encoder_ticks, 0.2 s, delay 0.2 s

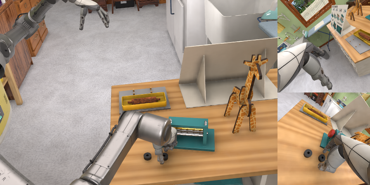R joints 52 57 -48 106 81 -61 -8, 657 -198 23, 0 -1 -100, 50 87 0, 26, tips 14 22 134, 16 80 135, 7 47 81, -11 43 71. L joints 15 82 22 130 82 -96 40, 490 464 266, 0 0 -100, -100 0 0, 104, tips 9 10 133, 25 -112 135, 6 -113 135, -11 -113 131. Torso joints 643. Camera 510 -903 758, 10 83 -55, 98 -17 -8
2636,2701,1505,3259,2964,1359,1962,26,14,22,134,16,80,135,7,47,81,-11,43,71,2219,2977,2300,3522,2980,960,2502,104,9,10,133,25,-112,135,6,-113,135,-11,-113,131,643

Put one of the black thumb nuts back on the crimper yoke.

2633,2697,1502,3253,2961,1362,1957,19,14,28,133,17,74,135,7,47,79,-11,44,70,2219,2977,2300,3522,2979,960,2502,104,9,10,133,25,-112,135,6,-113,135,-11,-113,131,643
